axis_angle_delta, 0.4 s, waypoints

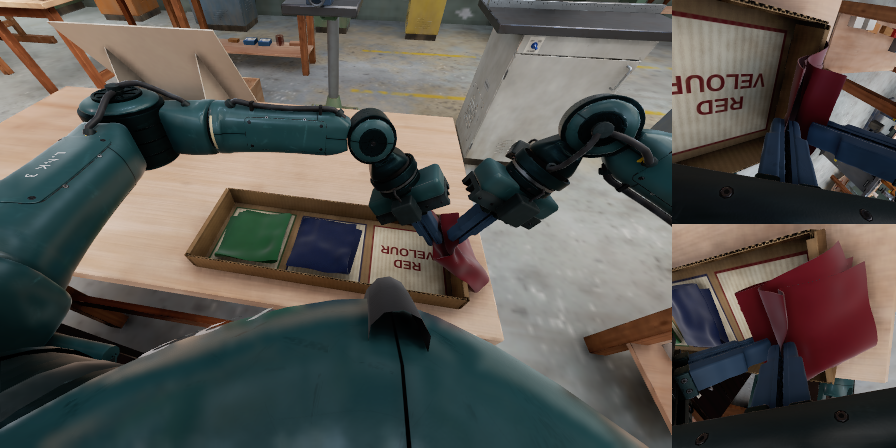R 383 -144 100, -14 40 -91, -1 -92 -40, 2. L 381 -107 86, -15 -61 -78, -1 -78 62, 2. Base. Head 10 52. Camera 103 13 444, 61 11 -79, 17 -98 0

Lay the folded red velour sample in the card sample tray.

right position: -0.1 3.6 -1.7; rotation: -0.99 0.12 0.00 1.8; gripper: 0.3
left position: 0.1 3.5 -2.2; rotation: -1.00 -0.03 0.03 2.3; gripper: 0.3
base: 0.0 0.0 0.0
head: -0.1 0.0
